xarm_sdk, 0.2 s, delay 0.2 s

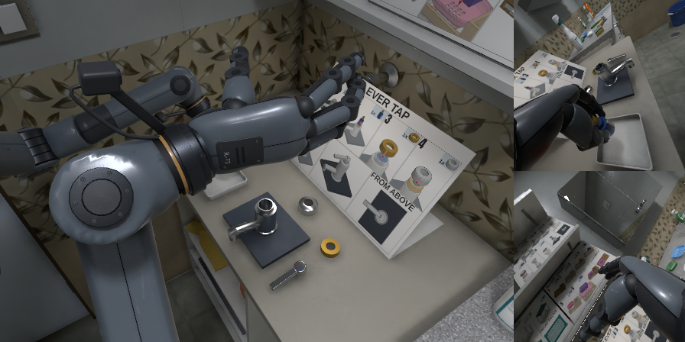R 536 76 579, 57 82 7, 82 -57 2, 96, tips 17 -13 122, 29 106 123, 6 107 125, -18 107 121. L 503 462 95, 4 1 -100, -68 74 -1, 22, tips 16 -27 123, 25 -65 125, 6 -65 124, -13 -40 60. Camera 409 -247 780, 18 67 -72, 96 -26 0
right.set_servo_cartesian([536.5, 76.3, 579.2, 16.0, -85.6, -140.7])
right.set_gripper_position(850)
right.move_thumb(16.8, -12.6, 122.0)
right.move_index(29.1, 106.0, 123.5)
right.move_middle(5.6, 106.9, 124.6)
right.move_ring(-18.0, 106.8, 121.1)
left.set_servo_cartesian([502.7, 462.3, 95.4, -179.2, 2.0, -137.3])
left.set_gripper_position(197)
left.move_thumb(16.2, -26.6, 123.3)
left.move_index(25.2, -65.4, 124.8)
left.move_middle(5.6, -65.3, 124.4)
left.move_ring(-13.2, -40.2, 59.9)

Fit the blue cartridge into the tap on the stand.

right.set_servo_cartesian([535.9, 75.5, 579.5, 16.0, -85.6, -140.6])
left.set_servo_cartesian([525.4, 405.6, 141.1, -175.4, 3.3, -107.0])
left.set_gripper_position(67)
left.move_thumb(18.7, -41.7, 119.4)
left.move_index(24.2, -57.0, 121.7)
left.move_middle(5.6, -58.6, 121.3)
left.move_ring(-13.2, -41.2, 57.5)
